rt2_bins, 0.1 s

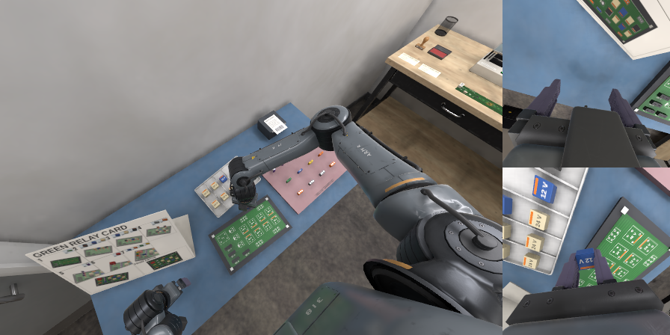R 384 -143 942, 0 0 -100, -76 -65 0, 30. L 275 250 960, 0 0 -100, 17 -99 0, 94. Base. Camera 209 -38 1738, 34 -27 -90, -61 -79 0

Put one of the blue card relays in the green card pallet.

0 116 131 128 128 127 163 200 128 128 128 128 128 128 0 128 128 128
